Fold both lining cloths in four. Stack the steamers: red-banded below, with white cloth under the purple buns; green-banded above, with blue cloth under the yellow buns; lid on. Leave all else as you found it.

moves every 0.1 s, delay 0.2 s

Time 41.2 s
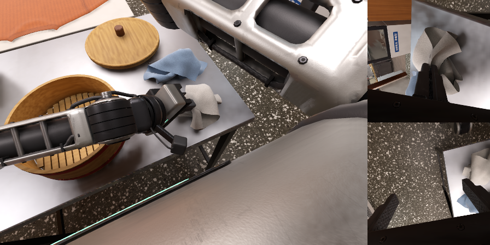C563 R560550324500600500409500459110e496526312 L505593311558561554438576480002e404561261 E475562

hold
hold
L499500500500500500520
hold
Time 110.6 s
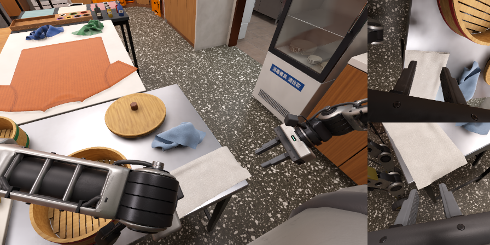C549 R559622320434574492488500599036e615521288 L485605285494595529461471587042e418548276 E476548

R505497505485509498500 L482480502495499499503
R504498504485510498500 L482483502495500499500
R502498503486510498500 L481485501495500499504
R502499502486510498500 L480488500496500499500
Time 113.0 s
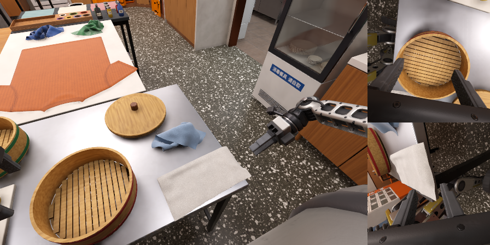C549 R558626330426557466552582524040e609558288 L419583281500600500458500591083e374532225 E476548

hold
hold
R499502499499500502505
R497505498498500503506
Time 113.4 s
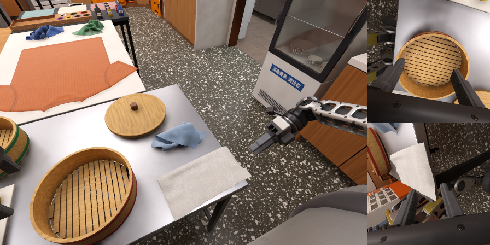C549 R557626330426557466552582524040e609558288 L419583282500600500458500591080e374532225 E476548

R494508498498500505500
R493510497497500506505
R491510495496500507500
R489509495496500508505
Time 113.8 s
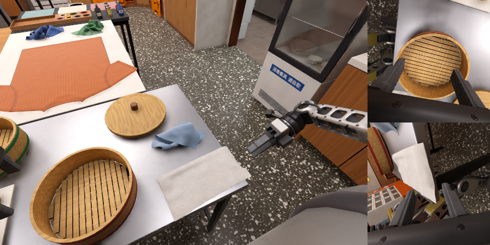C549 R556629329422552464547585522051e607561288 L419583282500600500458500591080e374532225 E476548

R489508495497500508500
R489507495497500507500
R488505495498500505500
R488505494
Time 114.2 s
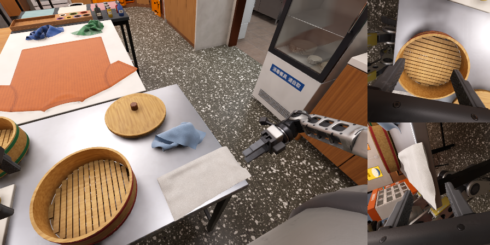C549 R551633327417541462537591517056e602569288 L419583282500600500458500591080e374532225 E476548

R489505494
R489504494
R490502495
R493501497
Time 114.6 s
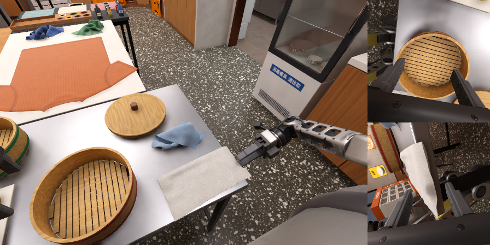C549 R546635325416538461534593516056e600572288 L419583282500600500458500591080e374532225 E476548

R497501499
hold
R500500500
hold
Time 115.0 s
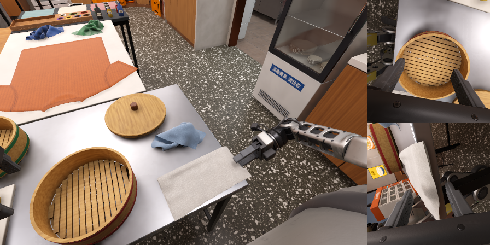C549 R544635323416538461534593516056e600572287 L419583282500600500458500591080e374532225 E476548

R500500500500500500460
R500500500500500500460
R500500500500500500460
R500500500500500500484
hold
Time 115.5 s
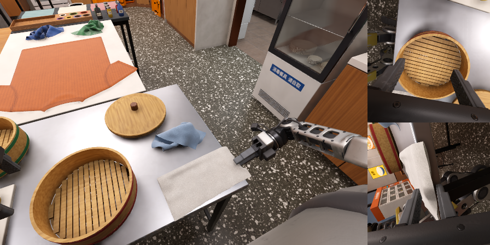C549 R544635323416538461534593516016e600572287 L419583282500600500458500591080e374532225 E476548

hold
hold
hold
R503500501501500497500
R506498502502500495500
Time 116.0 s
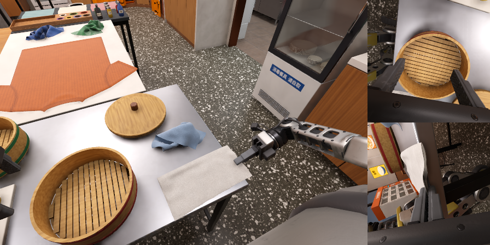C549 R544635324416537461533593516003e600572287 L419583282500600500458500591080e374532225 E476548

R510495504503500493500
R511491505504500492500
R512488506504500491500
R513487506504500490500
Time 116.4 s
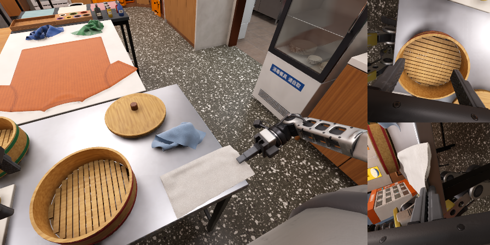C549 R546633325419544462540590519002e603569287 L419583281500600500458500591080e374532225 E476548

R513487506505500489500
R512487506506500489500
R512486506506500489500
R512486506505500489500
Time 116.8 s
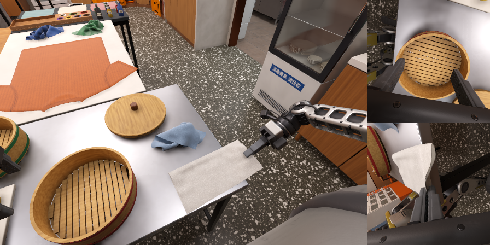C549 R552627327427559466554581525002e609559287 L419583282500600500458500591080e374532225 E476548

R512486506505500489500
R512486506505500489500
R512485505505500488500
R511485505505500488500
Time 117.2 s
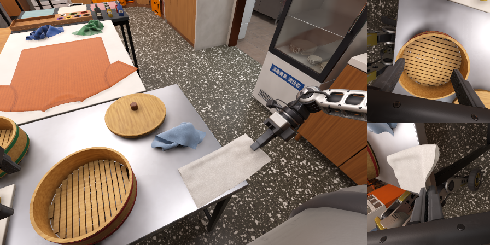C549 R557621330438573472566568531002e614546287 L419583282500600500458500591080e374532225 E476548

R511485505505500489500
R510486505505500491500
R507489503504500493500
R505492502502500495500
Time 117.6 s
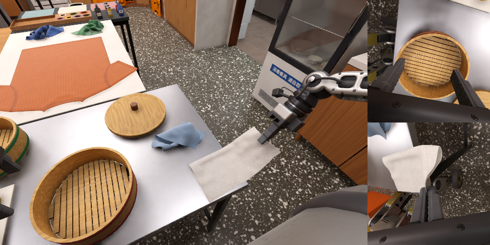C549 R562615332452585478577553535002e615533288 L419583282500600500458500591080e374532225 E476548

R503496501501500497500
hold
R500500500
hold
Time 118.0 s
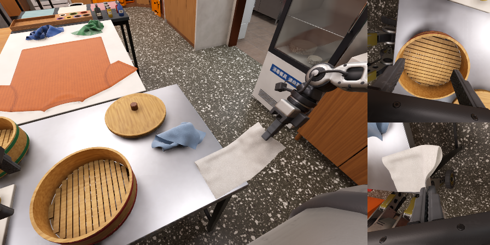C549 R564612333457588480580547537002e615527288 L419583282500600500458500591080e374532225 E476548

hold
R501496501501500499500
R502493501501500497500
R501492500502500496500
R498494499502500495500
R494495497502500495500
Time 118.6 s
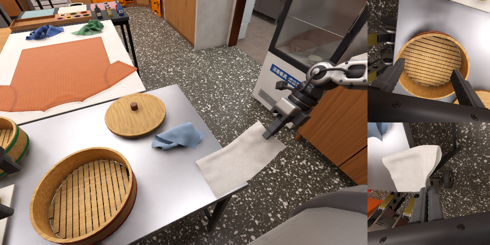C549 R564610333459589481581545537002e615525288 L419583282500600500458500591080e374532225 E476548

R490496495503500495500
R486497492503500494500
R483497491503500494500
R481498490502500495500
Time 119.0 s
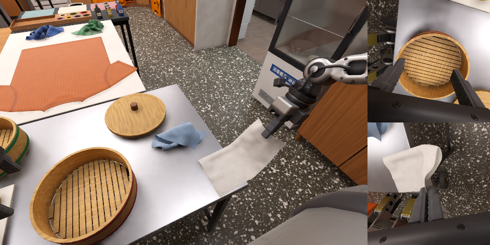C549 R562608332466593484584538539002e615521288 L419583281500600500458500591080e374532225 E476548

R480499489502500495500
R481500490502500494500
R483500491503500494500
R484501492503500494500e500542497
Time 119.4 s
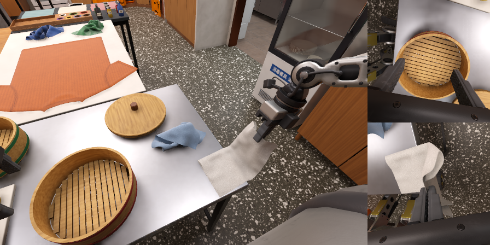C549 R554607327474596488587529540002e615524288 L419583282500600500458500591080e374532225 E476548

R485501493503500494500e496550497
R485503493502500494500
R484503493503500494500
R484504493503500494500
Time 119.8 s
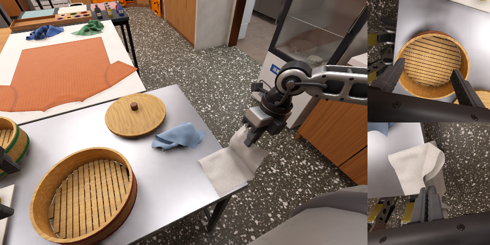C549 R547608324483598492589519541002e615541287 L419583282500600500458500591080e374532225 E476548

R486504493503500494500
R486505493503500494500
R486506493503500494500
R487508493502500494500
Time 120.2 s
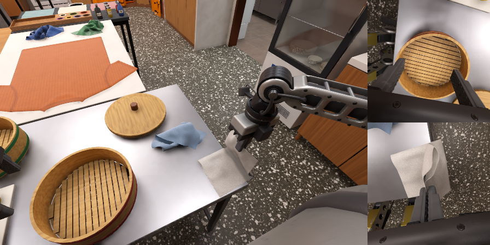C549 R540609321492600496591509542002e609556290 L419583282500600500458500591080e374532225 E476548

R487509493502500494500
R487511493503500495500
R488512493503500495500
R489512493502500494500e484513507
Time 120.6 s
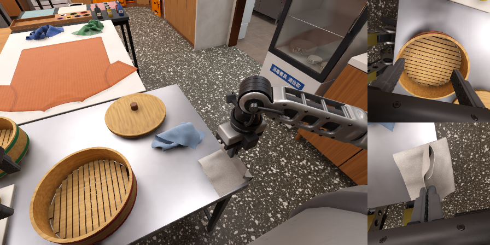C549 R534612318501600500591499542002e601566293 L419583282500600500458500591080e374532225 E476548

R490512494503500494500e485507510
R490513495503500495500e486505510 Le500496500
R491514495502499495500e486504509
R492515496502500495500e486504509
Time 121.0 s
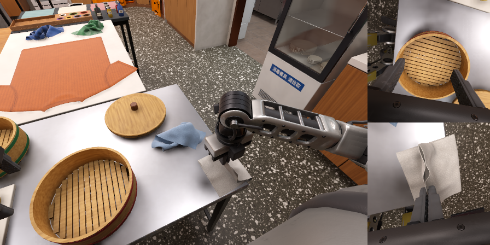C549 R529618315509599504591490541002e594572296 L419583281500600500458500591080e374532225 E476548

R492515497502500495500e486503509
R493514497502500496500e487502509
R494513497502500496500e488500509
R495511497502500497500e490500507
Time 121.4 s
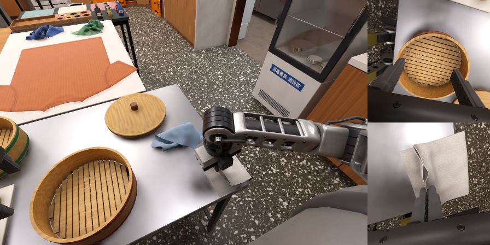C549 R525624313517598507589482541002e588574300 L419583282500600500458500591080e374531225 E476548

R497508498501500498500e493500505
R499504499
hold
hold
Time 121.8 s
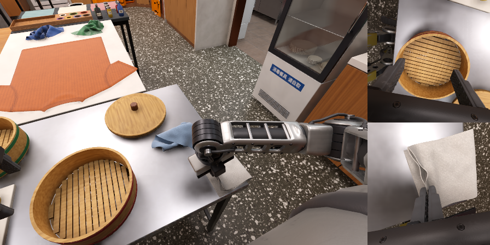C549 R523629312522597510588476541002e584574303 L419583282500600500458500591080e374531225 E476548

R500500500
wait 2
R500502500501500499500
R500504500501500498500e497498504
R499505500e496496506
R499505501500500499500e497497505
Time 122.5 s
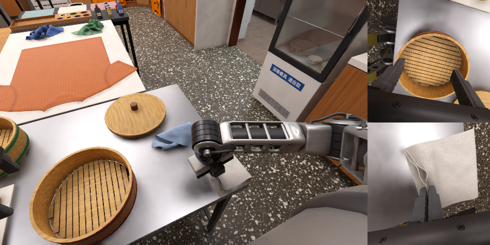C549 R523629312522597510588476540002e583574303 L419583282500600500458500591080e374531225 E476548

R500505500501500499500e497500502
R500504499501500499500
R500503499
R500502500500500499500
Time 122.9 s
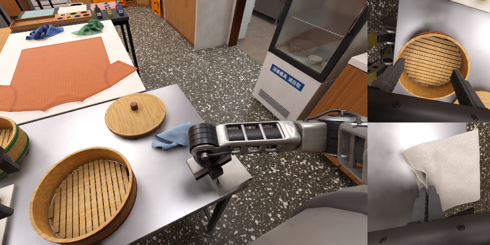C549 R523631312524596511588473540003e582573305 L419583281500600500458500591080e374531225 E476548

hold
hold
R500500500500500500520
hold
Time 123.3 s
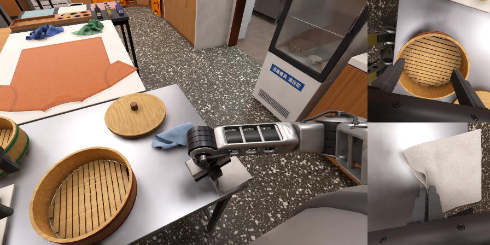C549 R523632312525596512587472540003e581573305 L419582282500600500458500591080e374531225 E476548

hold
hold
hold
hold
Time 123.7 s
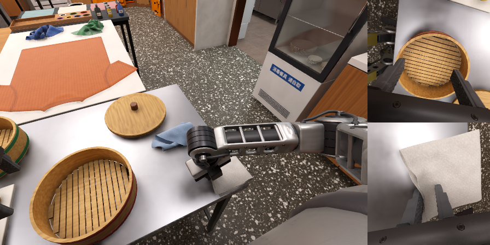C549 R523632312525596512587472540023e581573305 L419582282500600500458500591080e374531225 E476548

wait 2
R498496499
R496493498500500501505e497495505
R494489497e495490510
R494487497e495489511
R495486498499500501500e496492508
R498485499498500502500
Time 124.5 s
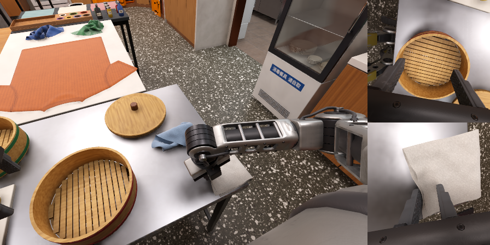C549 R521630312524596512588473540028e580572307 L419583282500600500458500591080e374531225 E476548

R501485501496500506500
R504486503494500511505
R509487504493500515500
R515486507493500516504
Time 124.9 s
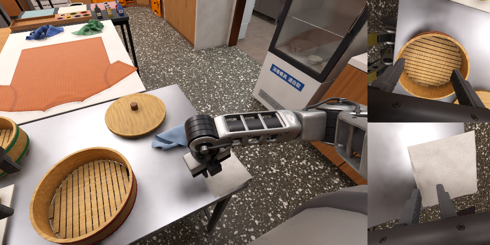C549 R520623311520598509589478541028e582568309 L419583281500600500458500591080e374531225 E476548

R519486509493500516500
R521488510492500516503
R522491511492500516500
R521493511493500516504
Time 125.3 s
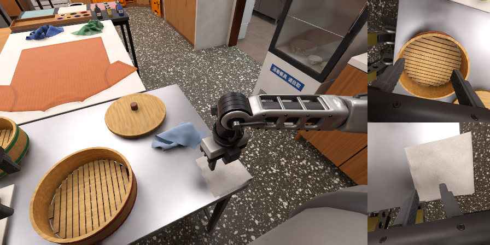C549 R526617314497600499591503542037e599556303 L419583282500600500458500591080e374531225 E476548

R519496509493500516500
R517499509492500515504
R517501509492500515500
R517503509493500516504
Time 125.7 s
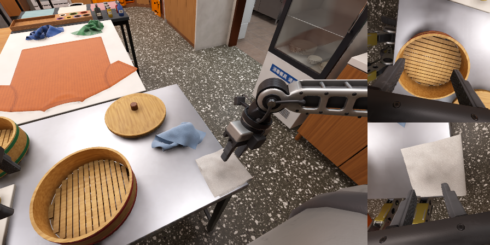C549 R535614318473596488587529540044e611541293 L419583282500600500458500591080e374531225 E476548

R518505508493500516500
R517507508493500516504
R517509509493500516500
R518511509492500516504
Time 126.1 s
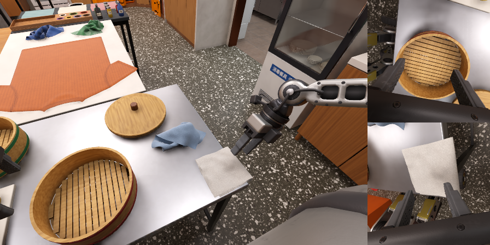C549 R543615322452585478577553535052e614535289 L419583282500600500458500591080e374531225 E476548

R518512509493500516500
R517514509493500516504
R517516508493499515500
R516516508494499513500
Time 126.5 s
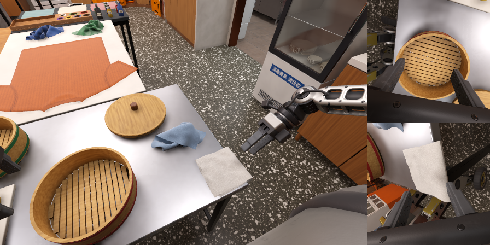C549 R551620326433568470562573528060e613540290 L419583282500600500458500591080e374531225 E476548

R513514506495500510500
R509511505497500508500
R505506503498500504500
R502502501499500501505
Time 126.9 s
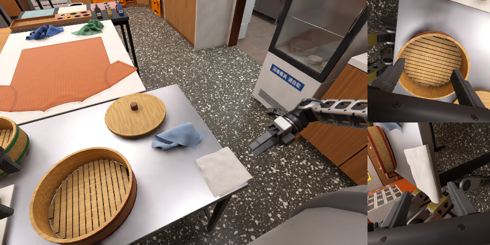C549 R558626329422550464546586521064e608553294 L419583281500600500458500591080e374531225 E476548

hold
hold
R500500500500500499497
hold
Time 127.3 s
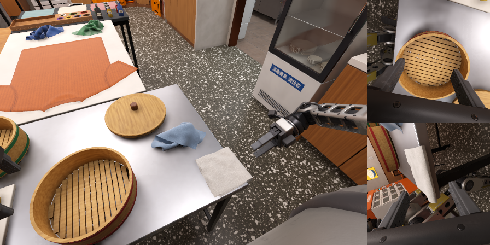C549 R559628330420546463542589519069e605556295 L419583282500600500458500591080e374531225 E476548

hold
hold
R498501499500500501500
R495503499500500502496
R492506498499500503500
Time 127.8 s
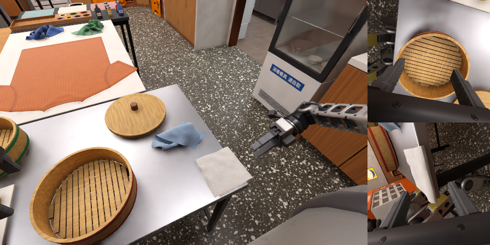C549 R559628330420547463543588519066e606556295 L419583282500600500458500591080e374531225 E476548

R490507497498500503497
R489507496498500503500
R488506495499500503500
R487506495499500504500
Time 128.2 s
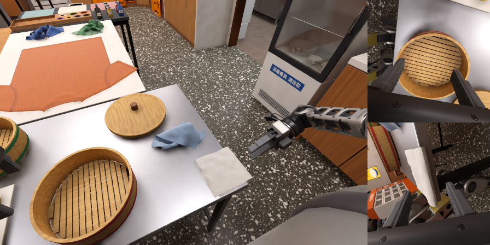C549 R556630329418543462539590518059e604559295 L419583282500600500458500591080e374531225 E476548

R487506496498500504496
R487506495
R488505494
R488504494
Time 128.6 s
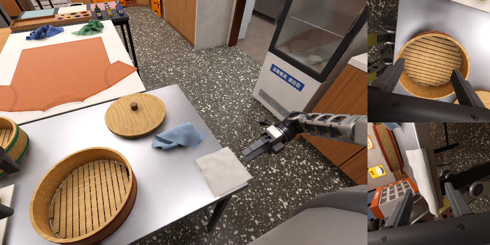C549 R550632327416538461534593516055e601563295 L419583282500600500458500591080e374531225 E476548

R489504495
R491503496
R494502497500500500503
R497501498
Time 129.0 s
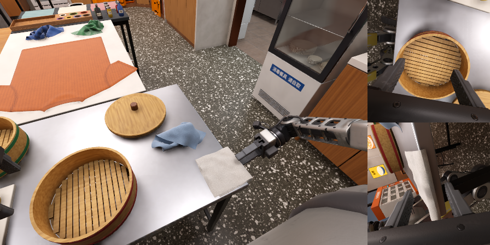C549 R545634325416537461534593516055e601564295 L419583282500600500458500591080e374531225 E476548

hold
R500500500500500500495
hold
hold
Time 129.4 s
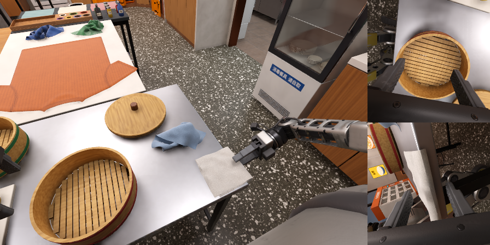C549 R543635324416537461534593516058e601565294 L419583282500600500458500591080e374531225 E476548

hold
hold
R500500500500500500460
R500500500500500500460
R500500500500500500477
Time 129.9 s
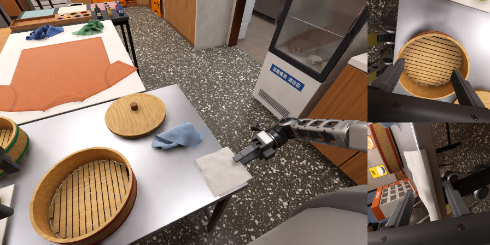C549 R544635324416537461534593516039e601565294 L419583282500600500458500591080e374531225 E476548

hold
hold
hold
hold
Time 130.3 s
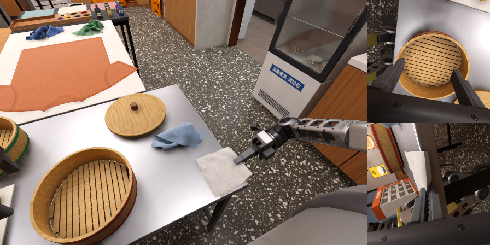C549 R543635324416537461533593515003e601565294 L419583282500600500458500591080e374531225 E476548

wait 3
R501499500501500498500
R502497501 L499499500
R503493501502500497500
R502489501502500496500 L498498500
R501486501502500496500 L496498498
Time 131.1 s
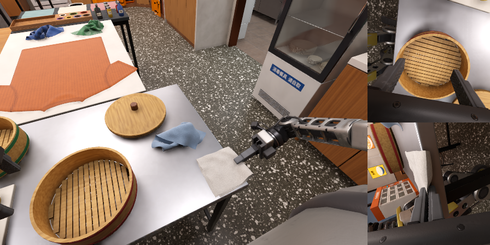C549 R544634324416538461535592516003e602563294 L419583281500600500458500591080e374531225 E476548

R501484500502500496500 L495498497
R501481500502500496500 L495498497
R500480500502500495500 L495497497
R498477500502500495500 L493497496
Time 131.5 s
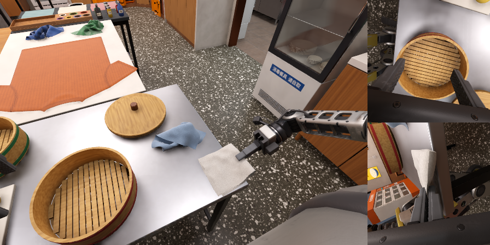C549 R544628324419544462540590519003e606556293 L417582281500600500458500591080e374531223 E476548

R497474500502500496500 L491497494
R495471500502500496500 L490496492
R492470500502500495500 L489496491
R491471499502500495500 L488496491
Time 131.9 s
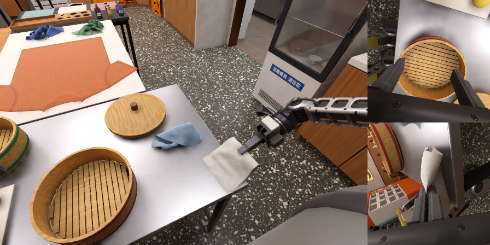C549 R544618324422551464547586522003e611546292 L414581279500600500458500591080e373530220 E476548

R490472498502500496500 L487496491
R489475499502500496500 L488496491
R488478499502500496500 L489496491
R486481498501500497500 L490496492
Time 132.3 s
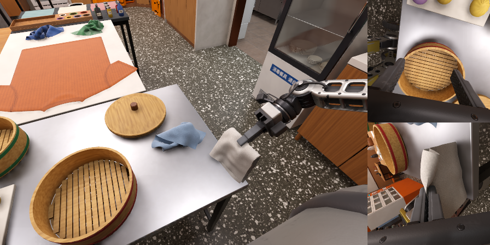C549 R540606324426558466553581524003e614537290 L409579275500600500458500591080e372530213 E476548

R484483497 L490496492
R480484496500500499500 L490497492
R477483494501500499500 L490497492
R473483493 L491496492
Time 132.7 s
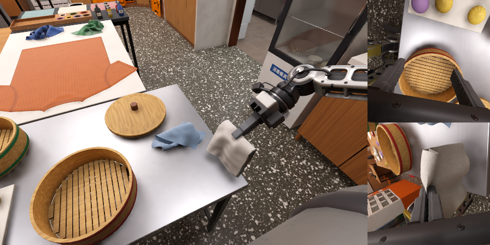C549 R534597323429562467556578526003e614534289 L404577271500600500458500591080e372529207 E476548

R471485492 L491496492
R468485492500500499500 L491496493
R466486491 L490496493
R465487491501500499500e488513515 L490497492
